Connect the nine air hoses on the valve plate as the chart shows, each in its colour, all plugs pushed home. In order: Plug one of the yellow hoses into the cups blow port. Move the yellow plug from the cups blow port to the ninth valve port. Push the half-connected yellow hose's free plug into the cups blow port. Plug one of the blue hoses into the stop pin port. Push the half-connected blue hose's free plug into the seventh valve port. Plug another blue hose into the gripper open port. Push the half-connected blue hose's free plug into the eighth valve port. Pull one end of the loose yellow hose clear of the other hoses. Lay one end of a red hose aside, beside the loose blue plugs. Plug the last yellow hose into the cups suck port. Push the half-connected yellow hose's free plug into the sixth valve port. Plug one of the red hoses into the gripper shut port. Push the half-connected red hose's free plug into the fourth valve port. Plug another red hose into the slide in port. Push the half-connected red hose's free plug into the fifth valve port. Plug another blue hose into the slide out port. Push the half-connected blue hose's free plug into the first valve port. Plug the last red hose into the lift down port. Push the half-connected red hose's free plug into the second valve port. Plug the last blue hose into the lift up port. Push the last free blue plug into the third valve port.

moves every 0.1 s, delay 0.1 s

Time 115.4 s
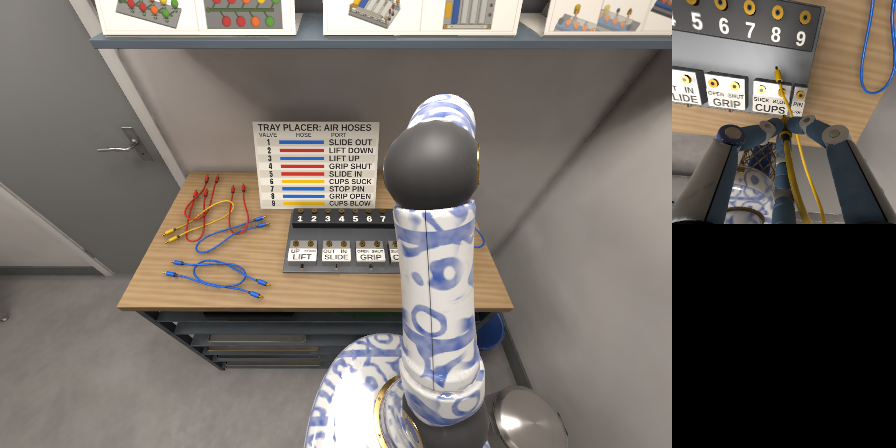C550 R560628378502600500596498471008t500491646i510506646m488507647e525543307 E500550

R505480508500476500500i480491487m522490486
R504486509500476500500
R504490510499477500500
R504492510499477500500
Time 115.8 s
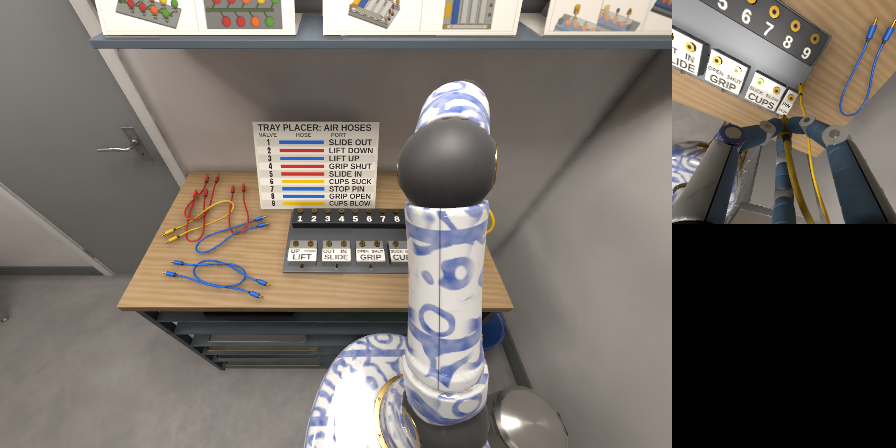C550 R562621383502600500600498506008t500491646i510506646m488507647e528543308 E500550

R504493509500476501500
R504494509500476501500t499512494
R505495510500477500500
R504495511500477500500
